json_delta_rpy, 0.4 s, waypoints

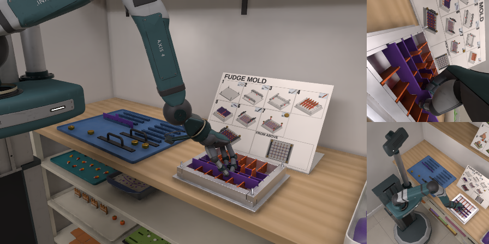R 436 435 904, 49 -5 -87, 11 99 0, 1, tips 15 38 124, 24 53 125, 7 55 124. Base. Camera 788 -232 1309, -58 75 -33, 79 61 0

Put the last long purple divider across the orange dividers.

{"arm": {"position": {"x": 0.0, "y": -0.1, "z": 0.1}, "grip": 0.10, "thumb": {"thumb_x": 0.1, "thumb_y": -2.9, "thumb_z": -0.2}, "index": {"index_x": 0.0, "index_y": 6.7, "index_z": -0.2}, "middle": {"middle_x": 0.0, "middle_y": 4.5, "middle_z": 0.8}}, "base": {"forward": 0.1, "left": 0.0, "turn_left": 0.0}}
